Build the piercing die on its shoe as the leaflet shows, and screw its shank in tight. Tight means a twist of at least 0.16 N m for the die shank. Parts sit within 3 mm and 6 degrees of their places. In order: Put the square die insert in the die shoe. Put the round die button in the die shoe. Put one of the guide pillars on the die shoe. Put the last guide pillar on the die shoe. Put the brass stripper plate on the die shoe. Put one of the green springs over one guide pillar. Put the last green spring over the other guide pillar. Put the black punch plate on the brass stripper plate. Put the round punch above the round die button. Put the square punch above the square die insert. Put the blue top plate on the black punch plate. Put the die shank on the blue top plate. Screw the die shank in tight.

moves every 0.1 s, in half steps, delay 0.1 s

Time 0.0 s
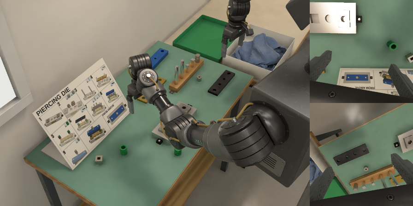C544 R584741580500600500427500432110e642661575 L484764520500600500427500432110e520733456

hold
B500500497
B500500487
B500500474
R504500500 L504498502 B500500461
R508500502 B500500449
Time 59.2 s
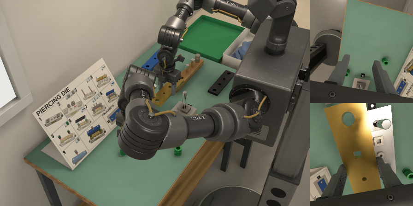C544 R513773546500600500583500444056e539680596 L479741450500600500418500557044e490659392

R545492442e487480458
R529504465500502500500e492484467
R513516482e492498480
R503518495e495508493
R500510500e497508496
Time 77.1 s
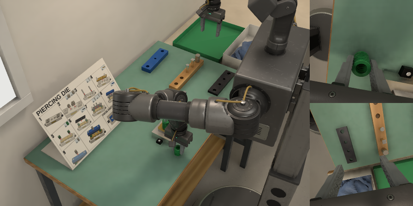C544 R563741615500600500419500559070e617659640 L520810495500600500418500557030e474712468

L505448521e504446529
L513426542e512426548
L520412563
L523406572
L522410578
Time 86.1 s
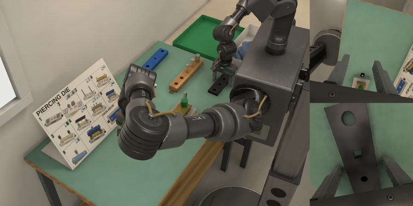C544 R584814608500600500419500558078e617711648 L479741451500600500418500557045e490660392

R500500500500500500467
hold
hold
hold
hold
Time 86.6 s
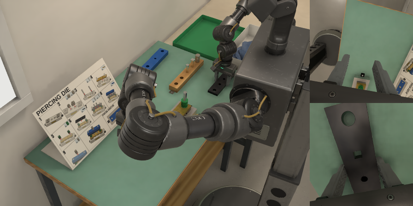C544 R584814608500600500419500558056e617711648 L479741451500600500418500557045e490660392

hold
R498490499500504500500
R494472495500508500500
R479452489500520500500
R461434479500538500500
R445418466500558500500
R436416459500568500500e415446491
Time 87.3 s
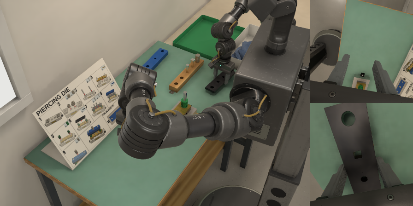C544 R580806606500600500431500572056e610706648 L479741451500600500418500557045e490660392

R430418456502574501500
R436424455500574500500
R438426449500574500500
R440428446500574500500
R437430442502574501500e409436459
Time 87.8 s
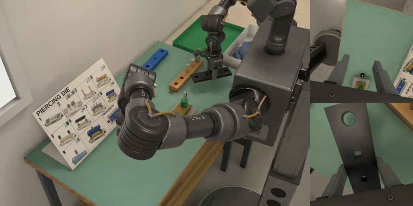C544 R565789596501600500485501599056e588693643 L479741451500600500418500557045e490660392

R435430438502574501500e412432452
R434434436501574503500e417438447
R435436432499574502500e424444442
R439442434499576502500e429448440
R442446433500576500500e433452438
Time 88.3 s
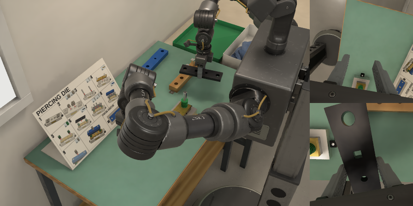C544 R549775581500600500546500589056e569680631 L479741451500600500418500557045e490660392

R444452432500574500500e437458438
R444460432500574500500e442466438
R446470433500574500500e444474437
R449478432499576502500e447482436
R454486430499574502500e449492437
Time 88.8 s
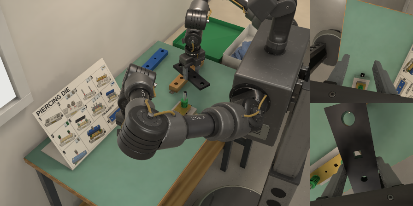C544 R536767566501600500589499545056e554673616 L479741451500600500418500557045e490659392

R460496429500574500500e448502434
R460502427500574500500e449508432
R461508429500574500500e452514434
R461510429500574500500e457504429
R464512433500574500500e462494428
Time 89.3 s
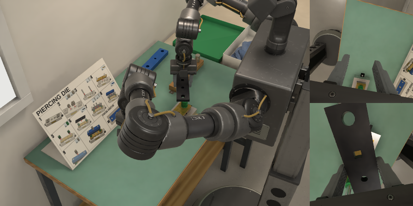C544 R526768549501600500599499484056e542676600 L479741451500600500418500557045e490660392

R469510442501564503500e469496436
R476508454501550503500e477506453
R485512472499532502500e485516472
R493522487e489520486
R501522498500506500500e494518495
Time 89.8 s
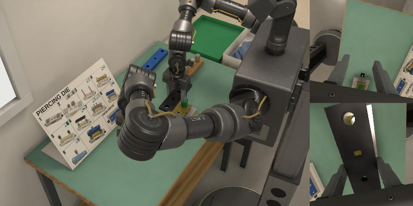C544 R519773538500600500583500444056e536678590 L479741450500600500418500557045e490660392

R502510501e497508496
R503496499500500500500e499500497
Re502496501
hold
hold
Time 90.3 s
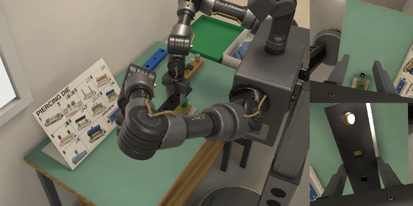C544 R519776537500600500582500443056e536680590 L479741451500600500418500557045e490660392

hold
hold
R502496501
R502500501
R503504499
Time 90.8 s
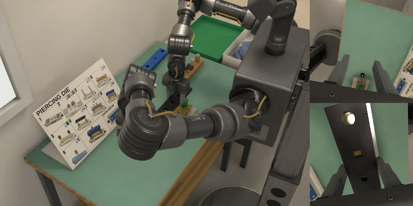C544 R519776538500600500582500443056e536681590 L479741451500600500418500557045e490660392

R503506499
R501508498
R500508500e497506496
Re499502497
hold
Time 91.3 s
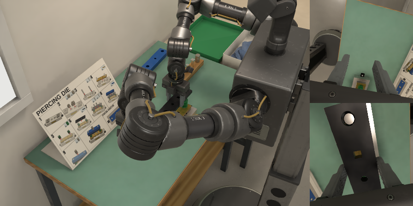C544 R519780538500600500582500443056e535683590 L479741451500600500418500557045e490660392

hold
R502492501
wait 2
R503508499
R503524499e495518493
R501538498e493530492
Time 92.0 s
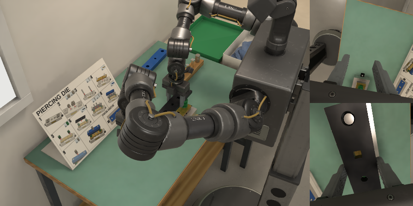C544 R519781538500600500582500443056e535685589 L479741451500600500418500557045e490660392

R500540500e494532495
R500532500e496528496
R500520500e497512496
R501506498e499500497
hold
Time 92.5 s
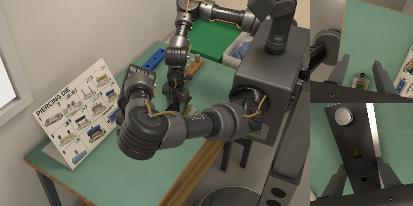C544 R519790537500600500582500443056e534691588 L479741451500600500418500557045e490660392

hold
hold
R500502500500500500514
R500502500500500500512
hold
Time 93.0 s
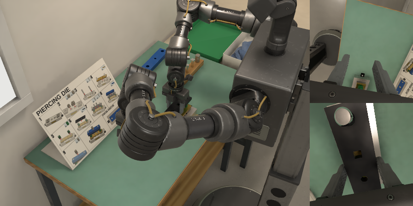C544 R519790537500600500582500443064e534691588 L479741451500600500418500557045e490660392

hold
R502498501
R502482501
R503462504
R511448519
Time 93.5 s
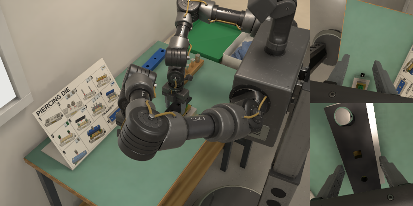C544 R519788537500600500582500443068e534689589 L479741451500600500418500557045e490660392

R521446539
R535450569
R548456588e553458587
R555464601e565462595
R554470603e570468593
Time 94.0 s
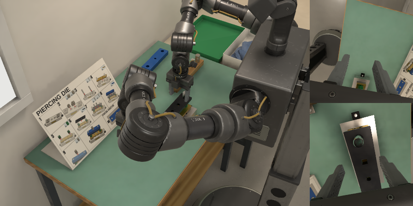C544 R526777551500600500582500443068e544679605 L479741450500600500418500557045e490660392

R551480604e576480594
R548488606e582490592
R542500608e586502587
R537508610e589508582
R530518611e589516573
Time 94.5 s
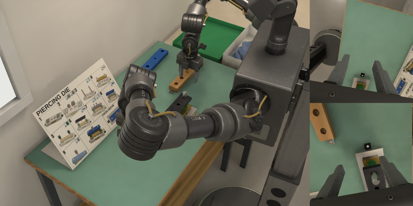C544 R538774576500600500582500443068e564677627 L479741450500600500418500557045e490660392

R523524610e586522565
R515532613e582528556
R508536614e576530549
R499542614e562530537
R492544610
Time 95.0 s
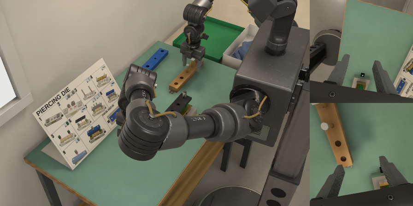C544 R542780602500600499582500443068e583684640 L479741451500600500418500557045e490660392

R489544602
R491544589
R493544564
R497544538
R496542516
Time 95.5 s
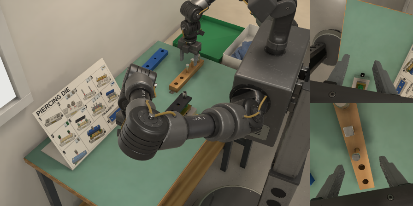C544 R541791623500600499582499443068e589691643 L479741451500600500418500557045e490660392

R497538505e497536501
R498524499e501530503
hold
R500500500
hold
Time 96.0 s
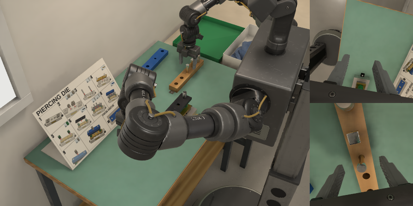C544 R540797625500600500582500443068e588696643 L479741451500600500418500557045e490659392

hold
hold
hold
R500498500
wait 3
R498500499500500500460
R500500500500500500460
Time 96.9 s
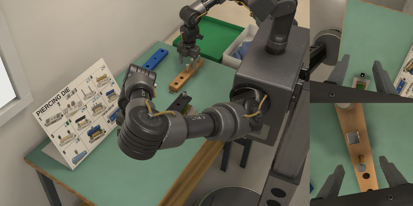C544 R540797624500600500582500443063e588696643 L479741451500600500418500557045e490659392

R500500500500500500460
R500500500500500500460
hold
hold
R500496500
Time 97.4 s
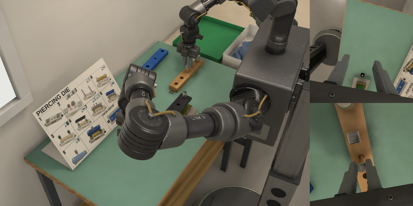C544 R540797624500600500582500443017e588696643 L479741451500600500418500557045e490659392

R500480500
R498458499
R496428494
R492408485
R485406459
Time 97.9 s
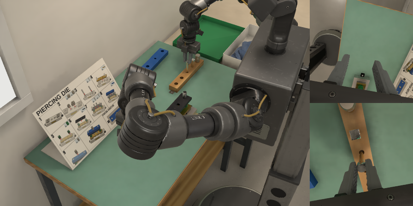C544 R539786623500600500582500443017e590689643 L479741451500600500418500557045e490659392

R480422432e468448479
R475442407e446456469
R472456395e434466463
R471468387e426472456
R468472384e418458444
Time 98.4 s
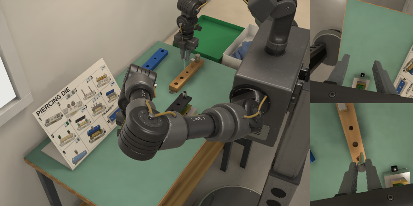C544 R533772603500600501582500443017e578680636 L479741451500600500418500557045e490660392

R470476385e418458435
R469476382e418466430
R469478382e421478430
R468478384e424482424
R470478385e428484420
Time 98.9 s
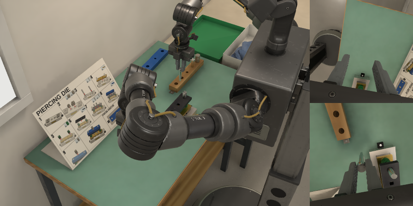C544 R526766575500600500582500443017e558672620 L479741451500600500418500557045e490660392

R470478385e431486414
R471480383e434486409
R471484383e440490405
R475494385e444498405
R475500389e451504406
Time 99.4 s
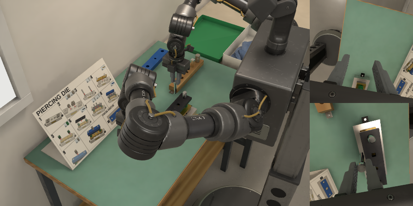C544 R519763547500600500582500443017e543670598 L479741450500600500418500557045e490660392

R480512410
R486524433
R494530463
R498532486
R501522498
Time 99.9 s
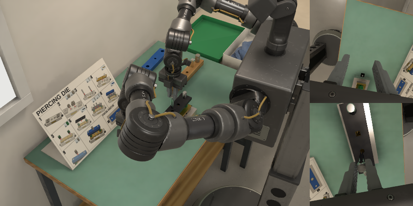C544 R515768533500600500582500443017e536674585 L479741450500600500418500557045e490660392

hold
hold
R500500500
hold
R500502500
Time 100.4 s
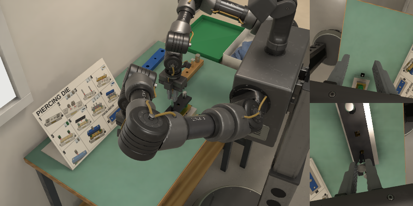C544 R516769533500600500582500443017e535675585 L479741450500600500418500557045e490660392

R502504501
R504512500
R503524499
R503536499
R500542500
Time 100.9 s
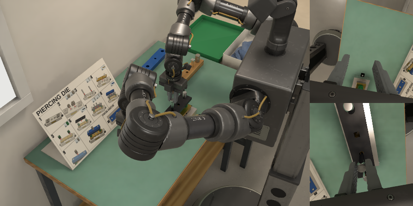C544 R516773533500600500582500443017e534679585 L479741451500600500418500557045e490660392

R500544500
R501544498
R503540499
R503534499e495520493
R502528501
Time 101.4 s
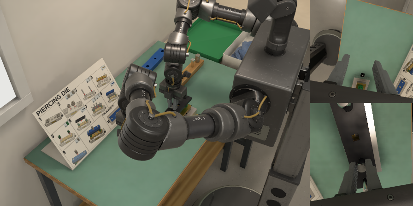C544 R516783533500600500582500443017e533686584 L479741451500600500418500557045e490660392

R500522500
R500516500
hold
hold
hold
R500502500500500500519
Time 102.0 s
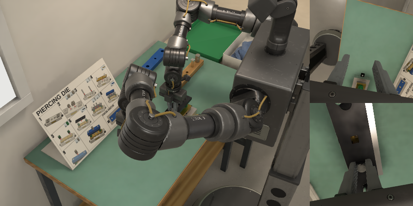C544 R516786533500600500582500443017e532688584 L479741451500600500418500557045e490660392

hold
hold
hold
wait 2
R500496500
R499480502
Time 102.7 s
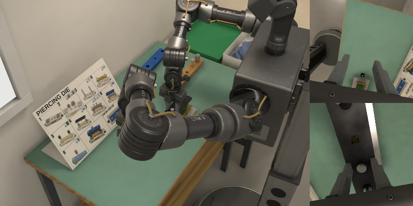C544 R516787533500600500582500443036e532688584 L479741451500600500418500557045e490660392

R499464506
R501456525
R503462548
R506466579
R508468600
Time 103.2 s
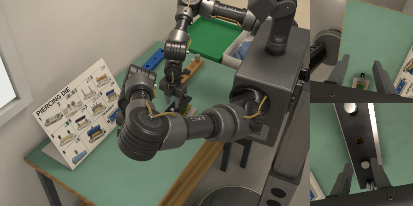C544 R516779538500600500582500443036e536682591 L479741450500600500418500557045e490660392

R510470614e555468592
R513474618e560470590
R520482617e564478588
R525490615
R534502615
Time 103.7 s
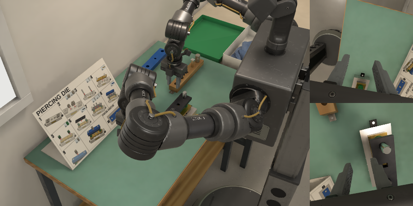C544 R519773565500600500582500443036e551676613 L479741451500600500418500557045e490660392

R541512619
R547520617
R549524616e582512572
R547524613e582512563
R545524612e583514557
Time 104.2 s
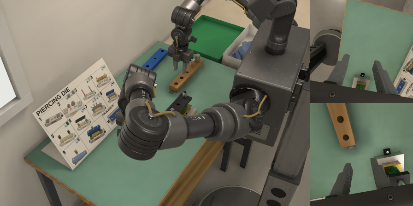C544 R530777593500600500582500443036e570679632 L479741451500600500418500557045e490660392

R547528608e583522553
R548532611e581524547
R546538610e578526541
R543540606e573536534
R540538598e570540530
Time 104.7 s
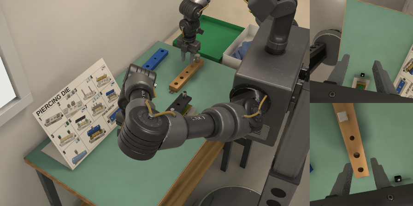C544 R540784619500600500582500443036e590685643 L479741451500600500418500557045e490660392

R534532588e559538525
R528534565e538528514
R520538541
R509542518
R500536504
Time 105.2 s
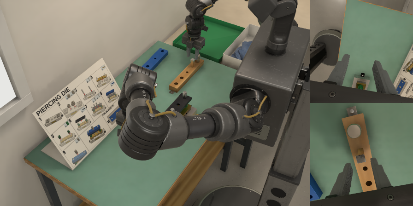C544 R548793635500600500582500443036e598692646 L479741451500600500418500557045e490660392

R500526500e497524501
hold
hold
hold
hold
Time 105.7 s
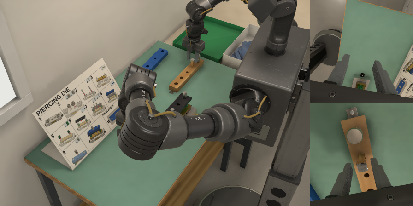C544 R548797636500600500582500443036e598695646 L479741451500600500418500557045e490660392

R500500500500500500473
R500500500
hold
hold
hold
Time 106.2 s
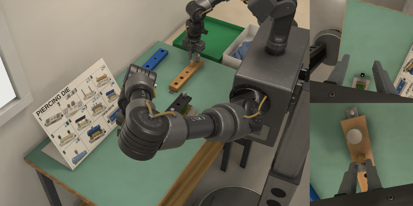C544 R548797636500600500582500443017e598695646 L479741451500600500418500557045e490660392

hold
R500490500
R500470500
R499442497
R497414492
R495398479
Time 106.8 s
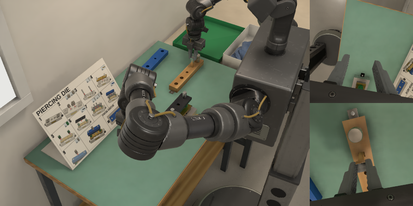C544 R547790635500600500582500443017e600691646 L479741451500600500418500557045e490660392

R490394462e497440492
R481408439e479442485
R469424420e455446478
R460442404e437444469
R459450395e427444462
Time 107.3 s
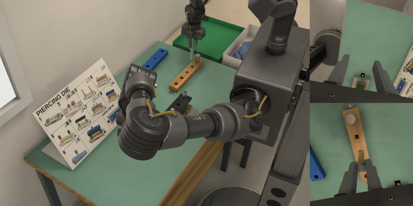C544 R543769623500600500582500443017e594677643 L479741451500600500418500557045e490660392

R462460392e427452459
R467460392e430464456
R468460393e431466455
R471462392e429468449
R470466389e428468442
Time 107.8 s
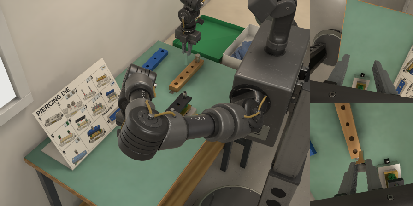C544 R534759598500600500582500443017e577668632 L479741451500600500418500557045e490660392

R473470388e428470438
R476476387e428476433
R477482384e426480428
R480500383e423494421
R479516385e422506419
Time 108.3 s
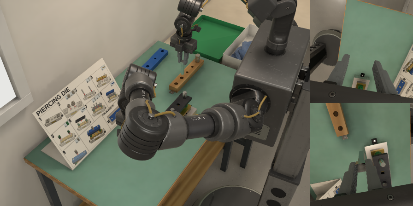C544 R528753571500600500582500443017e559662615 L479741451500600500418500557045e490660392

R480526387e424516415
R483532391e428522415
R486538406e439528425
R492546436e453534446
R495550464
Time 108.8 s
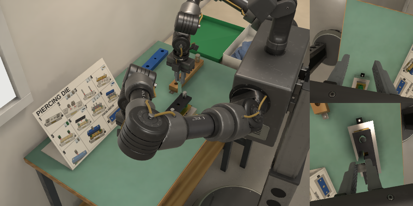C544 R524761546500600500582500443017e543668597 L479741450500600500418500557045e490660392

R498548486
R499534497
R502516501
hold
hold
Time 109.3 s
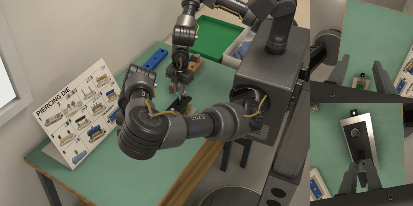C544 R523769543500600500582500443017e540673595 L479741451500600500418500557045e490660392

R500500500
hold
R498502504501500503500
R498504504
R499510502503500504500
